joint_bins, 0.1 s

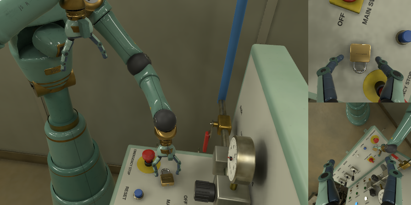R joints 96 13 -66 92 96 -115 -9, 358 12 1314, 0 0 -100, 0 100 0, 83, tips 0 -50 96, 0 49 97. L joints 35 24 -39 63 -137 58 -101, 484 162 929, 36 -20 -91, -49 -87 0, 54, tips 0 33 97, 0 -32 97. Torso joints 578. Camera 850 -157 1583, -64 47 -61, 59 81 0

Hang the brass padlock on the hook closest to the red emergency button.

128 128 128 128 128 128 128 255 128 128 128 128 128 128 130 124 127 119 129 124 124 167 128 128 128 128 128 128 128
